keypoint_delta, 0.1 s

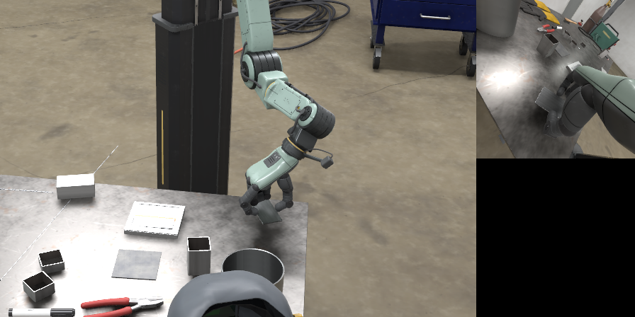R 117 1127 1597, 0 100 0, -94 0 -34, 27, tips 23 24 129, 23 87 131, 8 53 77, -14 50 69. Camera 1164, 2 52 85, 100 -4 0

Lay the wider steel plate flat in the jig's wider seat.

R495497500487500496515500505t500505498i501494498m500500500r500501498
